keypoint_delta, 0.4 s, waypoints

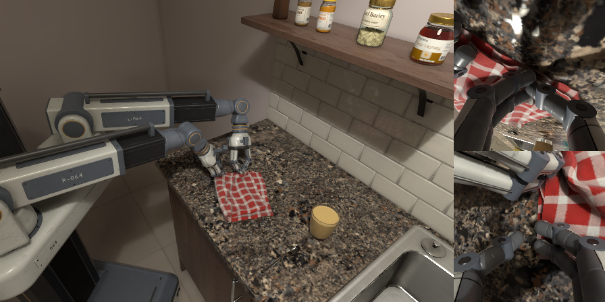R -12 719 816, 40 86 31, 10 29 -95, 11, tips 0 -15 146, 12 14 147, -12 12 146. L 72 722 810, 6 85 -52, 84 23 48, 0, tips 0 4 145, 12 -1 146, -12 -6 147. Camera 744, 1 61 79, 100 -2 0

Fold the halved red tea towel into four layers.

R500503499499498506500501498t500500500i500500500m500509503 L512501502t500487493i500510496m500510496
